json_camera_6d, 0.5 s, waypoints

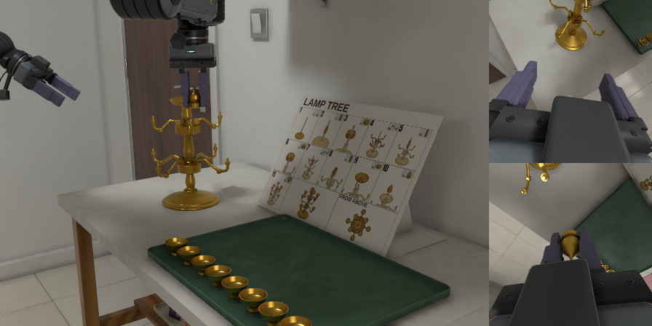R -108 -136 1217, 2 97 25, 100 -1 -6, 27. L -451 -168 1406, 82 57 8, -7 25 -97, 94. Base. Camera 450, -2 -97 -25
{"right": {"position": [-0.108, -0.136, 1.217], "rotation": [0.052, -0.249, 0.967, 0.998, -0.008, -0.055], "gripper": 0.027}, "left": {"position": [-0.451, -0.168, 1.406], "rotation": [0.567, -0.786, -0.247, -0.073, 0.250, -0.965], "gripper": 0.094}, "base": [0.000, 0.000, 0.000]}

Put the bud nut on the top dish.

{"right": {"position": [-0.134, -0.188, 1.321], "rotation": [0.076, -0.245, 0.967, 0.997, -0.001, -0.079], "gripper": 0.001}, "left": {"position": [-0.450, -0.168, 1.406], "rotation": [0.568, -0.785, -0.248, -0.075, 0.251, -0.965], "gripper": 0.094}, "base": [0.000, 0.000, 0.000]}
